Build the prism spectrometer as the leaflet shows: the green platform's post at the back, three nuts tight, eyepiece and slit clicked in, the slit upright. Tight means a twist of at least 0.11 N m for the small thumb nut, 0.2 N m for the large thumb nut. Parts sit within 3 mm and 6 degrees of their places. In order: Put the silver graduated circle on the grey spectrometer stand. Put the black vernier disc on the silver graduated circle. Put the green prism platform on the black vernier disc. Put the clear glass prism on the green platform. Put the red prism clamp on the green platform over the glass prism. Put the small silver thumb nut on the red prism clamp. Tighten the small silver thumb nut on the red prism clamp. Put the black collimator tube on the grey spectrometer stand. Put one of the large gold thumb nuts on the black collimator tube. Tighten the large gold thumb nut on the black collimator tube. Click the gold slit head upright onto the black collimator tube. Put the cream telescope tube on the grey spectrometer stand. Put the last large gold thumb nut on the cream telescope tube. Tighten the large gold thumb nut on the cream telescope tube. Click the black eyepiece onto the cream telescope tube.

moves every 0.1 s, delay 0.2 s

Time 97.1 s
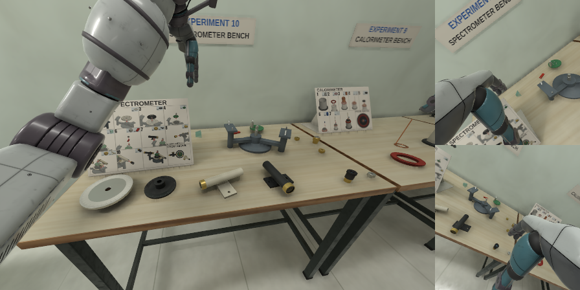C529 R622516315500600501494499600119t521487652i530630654m506630655e672541224 L475509394500600500506500400119t521514652i530370654m506370654e414536319 E497529

hold
Lt500502500i500497499m500499500
Lt500510496i500488494m500493496
Lt499519490i500478486m500483489
Lt501524484i500475480m500479486
Lt503522483i500481484m500480485
Lt501513488i500491491m500489490
Lt496506494i500496495m500491491
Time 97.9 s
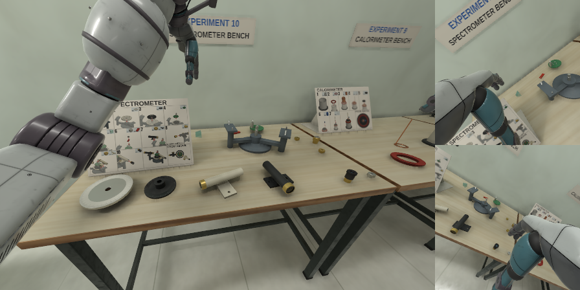C529 R622516315500600501494499600119t521487652i530630654m506630655e672541224 L475509394500600500506500400119t522539637i530345636m506348640e414536319 E497529

Lt498502497
hold
R502496499500499500500 L496502497i500499499
R506489497500497500500 L491506493500499500500e486503496
R510476494500494500500 L482512486500498500500e472506491
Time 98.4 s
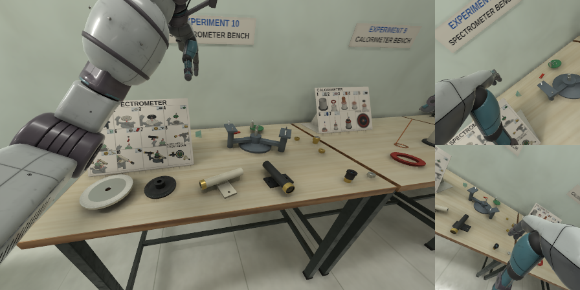C529 R622515315500600501494499600119t521487652i530630654m506630655e672541223 L474509393500600500506500400119t521545630i530341631m506340632e414537319 E497529

R515463491500491500500 L472518478500497500500m500501500e458507485
R517455489500488500500 L465523473500496499500t500496502i500503503m500504503e449511479
R518451489500487500500 L463526471500496499500t500495504i500504502m500503501e443506473
R519450489500488500500 L464528471499496500500t500498501i500501501m500501501e440497467
R520451489499488500500 L464528472499495500500t500497502i500502501m500500501e440491462
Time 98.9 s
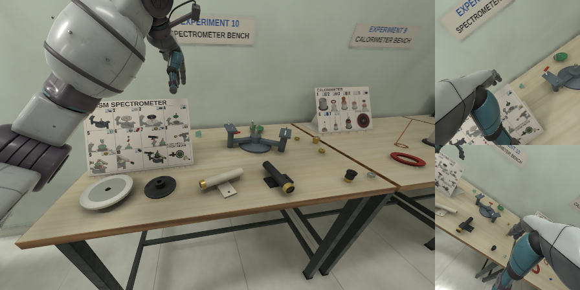C529 R631496310500600501476499597119t521486652i530630654m506630655e672529222 L460520382500600501511501401119t521542632i530343633m506342633e391541310 E497529

R522452488499488499500 L464528472499495499500t500491506i500506504m500503502e440487456
R524453488500487499500 L464529472499496499500t500499500i500500501m500501501e444485453
R527457486500487500500 L463530471499496499500i500499500m500500501e450488452
R532464484500488500500 L464531472499496499500i500497499e458498455
R534477485500489499500 L468528475499496499500
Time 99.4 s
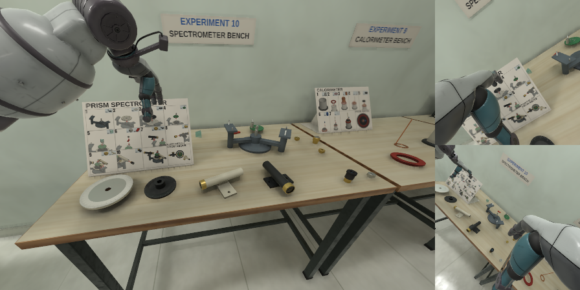C529 R643470303499600501453499588119t521486652i530630654m506630655e669508220 L441536366499600501520501402119t521538634i530345634m506343635e360535286 E497529

R531493487500490499500 L474524479499497499500
R529504489499491499500e500498496 L477521481499497500500
R528512490499492499500e501501488 L477521482499497500500
R526520489499492499500e502506483 L476522481499497500500
R523527489499491499500e504511484 L475523481499497500500
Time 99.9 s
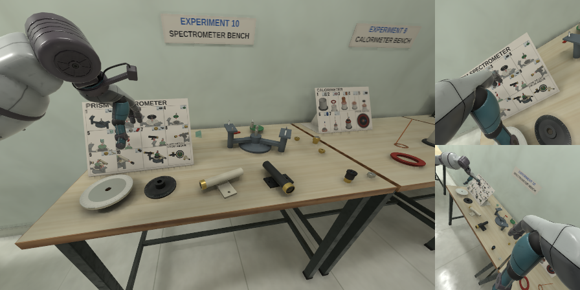C529 R659466296499600501437499578119t521486652i530630654m506630655e667504217 L426549354500600500526500403119t521539633i530344634m506343635e346540268 E497529

R520530492500491500500e505513486 L477524482500497500500
R517531495500492500500e504515486 L479524483500498500500
R516533496499492500500e503515487 L480524484499498500500
R515532495499492499500e503514488 L482523487
R514532495500492499500e503515487 L486523490500499500500
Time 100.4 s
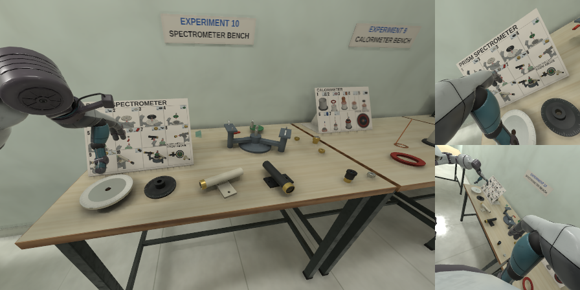C529 R670482292499600501425499567119t521486652i530630654m506630655e670512210 L414561344500600500531500405119t521539633i530344634m506343635e337543250 E497529

R513532495500492500500e502513486 L489523491
R513534496499493500500e500506481 L493519494
R514538496499493500500e497495472 L496515497
R514536495499494500500e495488470 L498510499
R511527495e495488476 L499506499e500505500
